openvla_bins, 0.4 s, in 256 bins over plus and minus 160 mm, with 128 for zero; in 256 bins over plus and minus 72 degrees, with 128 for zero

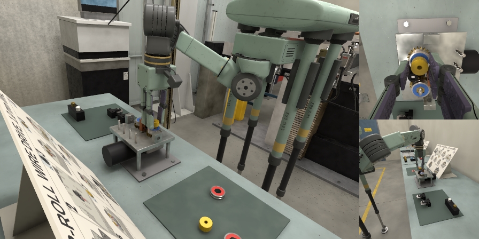R -69 -3 603, -10 89 44, -75 22 -62, 30. Base. Camera 390, 9 -90 -43

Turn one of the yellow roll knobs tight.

129 128 127 134 73 101 65 128 128 128
